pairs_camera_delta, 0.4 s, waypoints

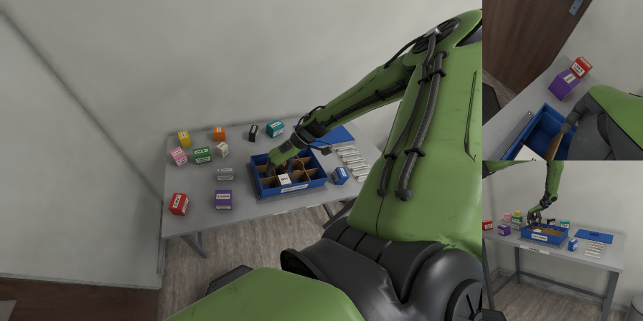R 137 44 658, 0 62 78, -96 22 -17, 30, tips 15 15 124, 15 78 125, 6 44 74, -10 40 66. Base. Head -25 52. Camera 652, 0 -61 -79

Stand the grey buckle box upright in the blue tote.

position x=-2 y=-1 z=+0 rotation rx=+0.0 ry=+0.1 rz=-0.1 grip=+1 thumb thumb_x=+0 thumb_y=+0 thumb_z=+0 index index_x=+0 index_y=+0 index_z=+0 ring ring_x=+0 ring_y=+0 ring_z=+0 | base forward=+1 left=+0 turn_left=+11.5
